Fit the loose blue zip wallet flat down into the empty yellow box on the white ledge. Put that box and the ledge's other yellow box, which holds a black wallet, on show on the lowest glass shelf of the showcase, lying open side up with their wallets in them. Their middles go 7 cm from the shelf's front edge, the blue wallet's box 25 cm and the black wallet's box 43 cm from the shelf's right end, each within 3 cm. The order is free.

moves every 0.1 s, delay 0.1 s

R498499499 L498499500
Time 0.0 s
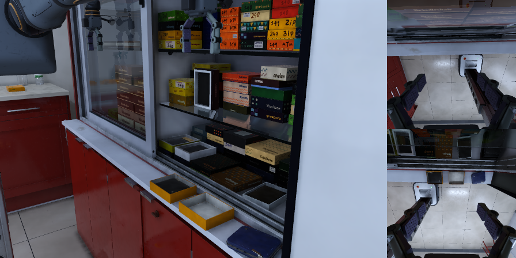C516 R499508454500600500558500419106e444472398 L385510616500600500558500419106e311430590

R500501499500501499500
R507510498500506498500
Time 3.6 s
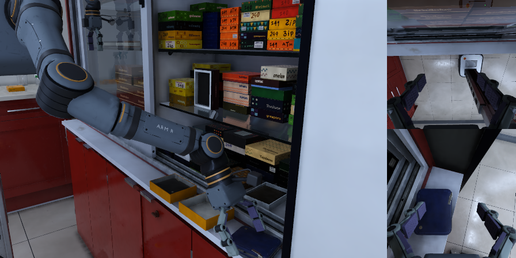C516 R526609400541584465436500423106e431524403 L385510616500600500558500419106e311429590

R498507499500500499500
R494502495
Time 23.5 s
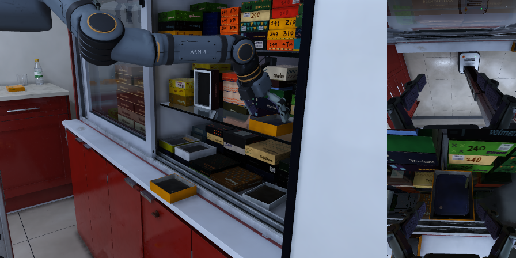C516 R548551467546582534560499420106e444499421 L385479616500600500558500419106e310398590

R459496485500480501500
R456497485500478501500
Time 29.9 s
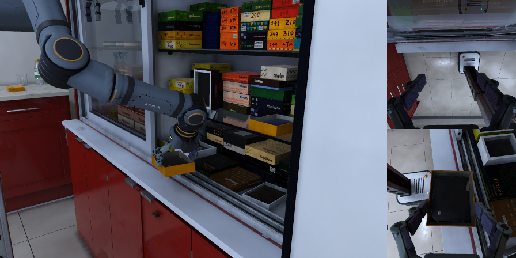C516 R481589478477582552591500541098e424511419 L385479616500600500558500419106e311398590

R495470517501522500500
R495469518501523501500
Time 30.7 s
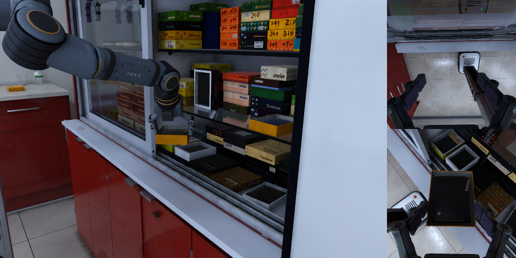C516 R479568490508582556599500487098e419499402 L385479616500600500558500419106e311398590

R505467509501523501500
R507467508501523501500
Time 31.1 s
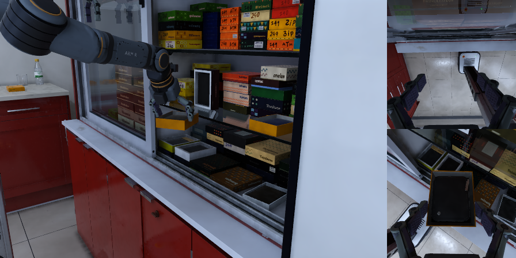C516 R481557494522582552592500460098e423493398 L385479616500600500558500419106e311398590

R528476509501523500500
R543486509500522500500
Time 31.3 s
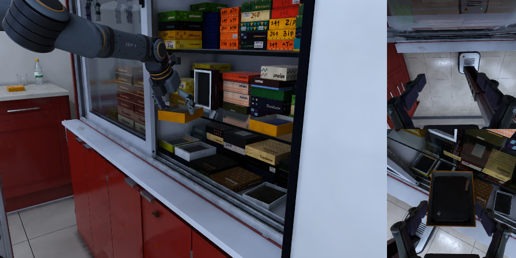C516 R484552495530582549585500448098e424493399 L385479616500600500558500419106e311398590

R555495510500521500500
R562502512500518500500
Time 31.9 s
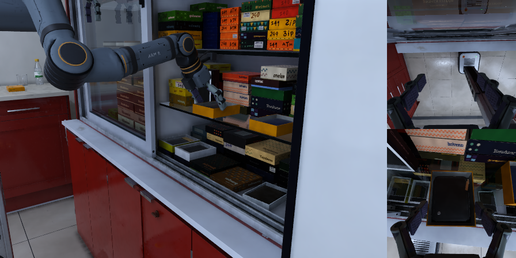C516 R513550501543582537563501423098e427514427 L385479616500600500558500419106e311398590

R526506509500503499500
R514507505
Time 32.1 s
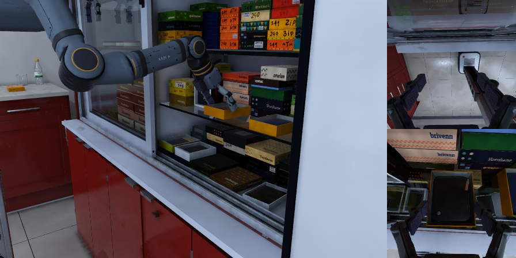C516 R521552503545582535560501420098e430516435 L385479616500600500558500419106e311398590

R506508502
R501507500
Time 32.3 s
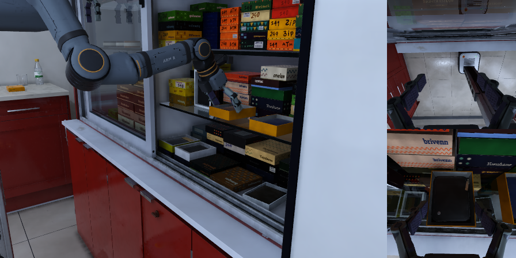C516 R524553505546582534559501419098e431516439 L385479616500600500558500419106e310399590

R499504499500500499508
hold
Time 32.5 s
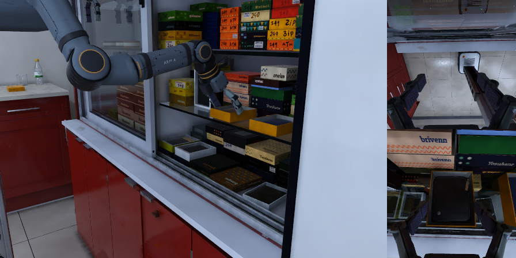C516 R525554505546582534559501419098e431516440 L384479616500600500558500419106e310399590

hold
hold
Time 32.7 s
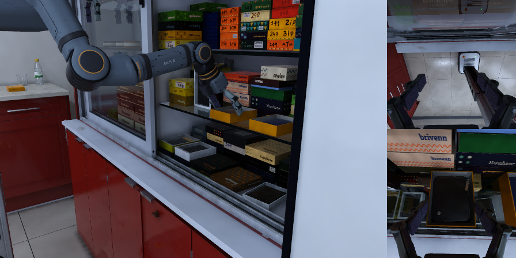C516 R525555505546582534559500419098e431517440 L385479616500600500558500419106e310398590

hold
hold
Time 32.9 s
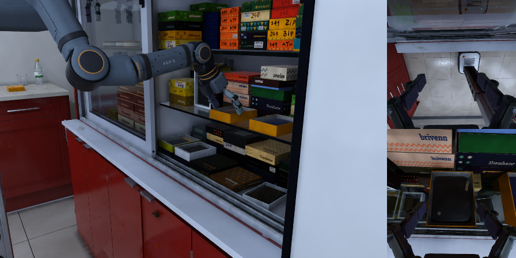C516 R525555505546582534559500419106e431517440 L385479616500600500558500419106e310398590

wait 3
R495491497
R489484494
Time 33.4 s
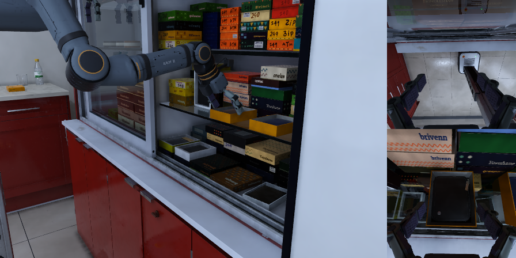C516 R524555505546582534559500419106e431517440 L385479616500600500558500419106e311398590

R479482490
R469486488
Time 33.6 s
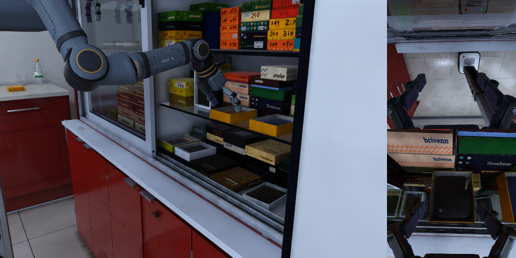C516 R523552504547582534559500419106e430516438 L385479616500600500558500419106e311398590

R457490486
R447493485
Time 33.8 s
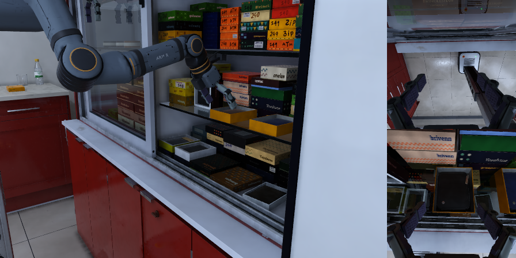C516 R517550502547582534559500419106e428516433 L385479616500600500558500419106e310398590

R442495484500500501500
R441497484
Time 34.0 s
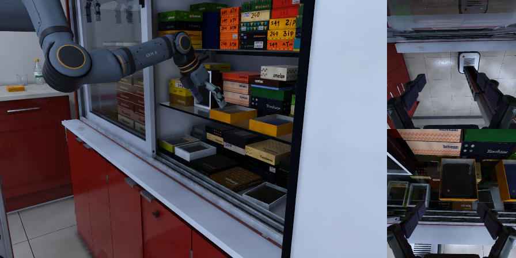C516 R508548499547581534559500419106e424515425 L385479616500600499558500419106e310398590

R444498486
R450498488
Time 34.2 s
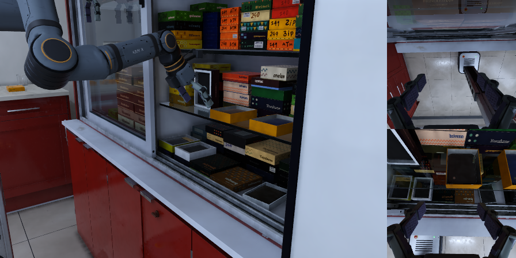C516 R497548496547582534558500419106e420512417 L384479616500600499558500419106e311398590

R461498491
R472499493
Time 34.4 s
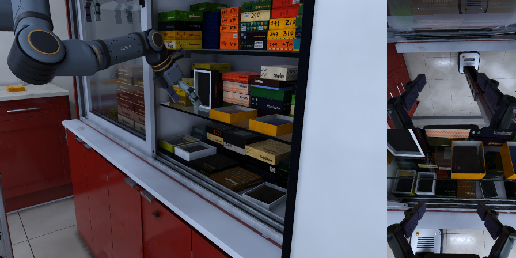C516 R489548495547582534559500419106e416508410 L384479616500600500558500419106e311398590

R484499496
hold
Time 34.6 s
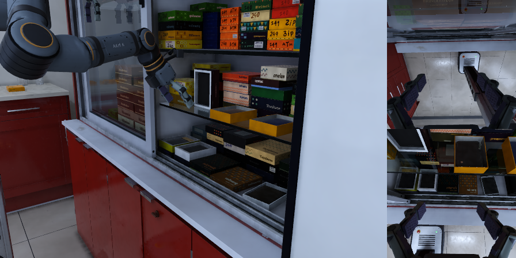C516 R484547494547582534559500419106e415505406 L384479616500600500558500419106e311398590

hold
hold
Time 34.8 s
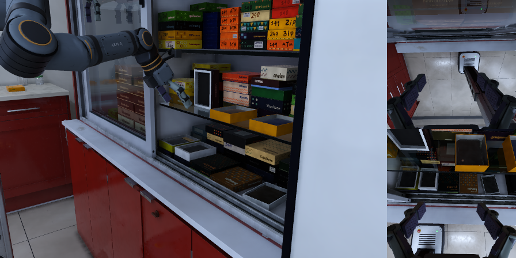C516 R483547493546582534559500419106e414504405 L384479616500600500558500419106e311398590

hold
hold
hold
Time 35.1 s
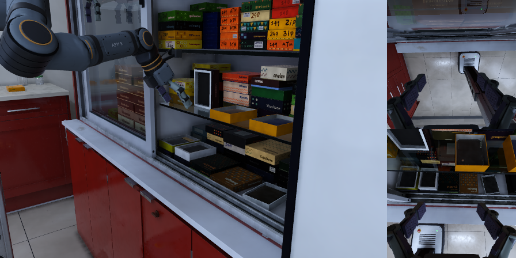C516 R483548493546582534559500419106e414504405 L385479616500600500558500419106e311398590

hold
R499500498
hold
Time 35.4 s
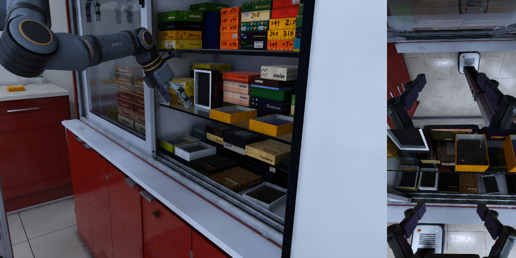C516 R483547493546582534559500419106e415504405 L384479616500600500558500419106e311398590

hold
hold
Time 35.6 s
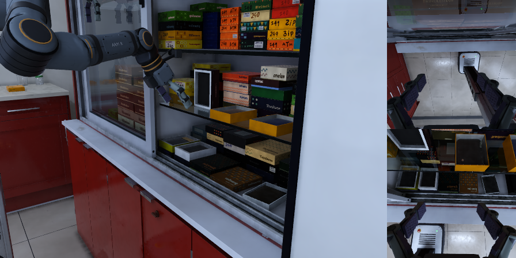C516 R483548493546582534559501419106e415504404 L384479616500600500558500419106e311398590

hold
hold
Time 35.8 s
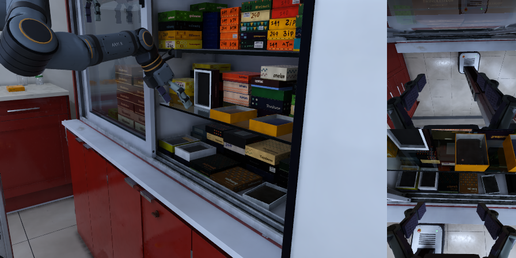C516 R483548493546582534559501419106e415504404 L384479616500600500558500419106e311398590

hold
hold
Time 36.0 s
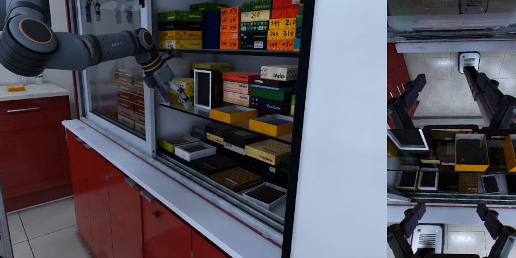C516 R483548493546582534559501419106e415504404 L384479616500600500558500419106e311398590

hold
hold
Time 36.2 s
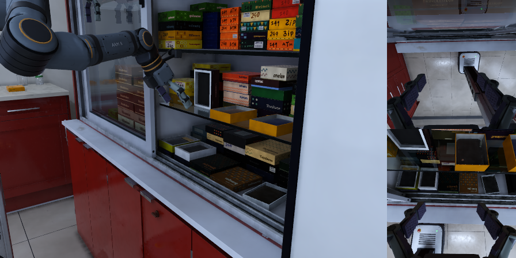C516 R483548493546582534559501419106e415504404 L384479616500600500558500419106e311398590

done
